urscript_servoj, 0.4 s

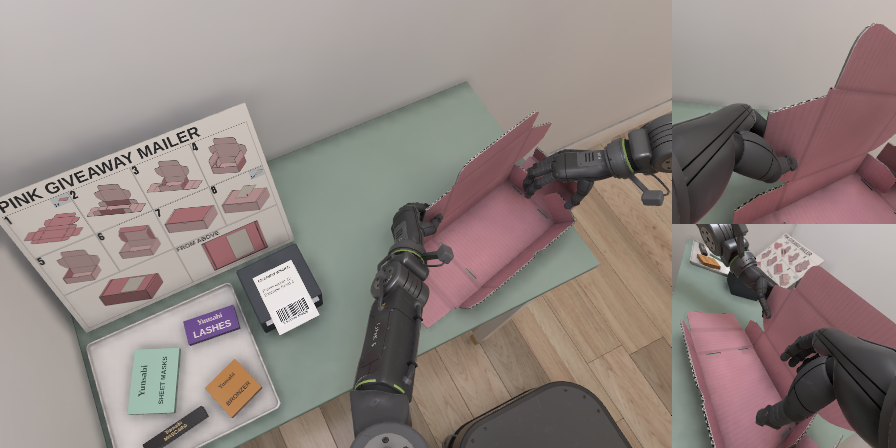R joints 63 40 -76 103 71 -43 13, 515 -27 924, -5 24 -97, 65 75 16, 62, tips 13 2 105, 18 76 106, 3 77 105, -11 74 102, -24 83 89. L joints 64 55 -96 90 40 4 99, 585 156 891, 11 -84 -54, -99 -9 -7, 0, tips 12 -33 104, 17 -43 105, 4 -41 105, -10 -41 101, -24 -40 92. Torso joints 734. Base. Camera 296 489 1738, 38 -17 -91, -43 -90 0
servoj([1.0989, 0.7055, -1.3257, 1.7949, 1.2372, -0.7541, 0.2249]) # right
rq_move(59) # right
set_thumb([0.013, 0.002, 0.105]) # right
set_index([0.018, 0.076, 0.106]) # right
set_middle([0.003, 0.077, 0.105]) # right
set_ring([-0.011, 0.074, 0.102]) # right
set_little([-0.024, 0.083, 0.089]) # right
servoj([1.1256, 0.9541, -1.6699, 1.5641, 0.6991, 0.0710, 1.7216]) # left
rq_move(255) # left
set_thumb([0.012, -0.033, 0.104]) # left
set_index([0.017, -0.043, 0.105]) # left
set_middle([0.004, -0.041, 0.105]) # left
set_ring([-0.010, -0.041, 0.101]) # left
set_little([-0.024, -0.040, 0.092]) # left
set_torso([0.734])
set_base([0.000, 0.000, 0.0000])

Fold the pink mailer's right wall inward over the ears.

servoj([1.1206, 0.5258, -1.3755, 1.6081, 1.2704, -0.7845, 0.0601]) # right
rq_move(143) # right
set_thumb([0.013, 0.015, 0.104]) # right
set_index([0.018, 0.066, 0.105]) # right
set_middle([0.004, 0.068, 0.105]) # right
set_ring([-0.011, 0.070, 0.102]) # right
set_little([-0.023, 0.071, 0.092]) # right
servoj([1.1235, 0.9518, -1.6721, 1.5609, 0.6992, 0.0710, 1.7217]) # left
set_thumb([0.014, -0.069, 0.082]) # left
set_index([0.016, -0.018, 0.091]) # left
set_middle([0.005, -0.028, 0.096]) # left
set_ring([-0.010, -0.038, 0.100]) # left
set_little([-0.023, -0.040, 0.092]) # left
set_base([0.000, 0.000, -0.0002])
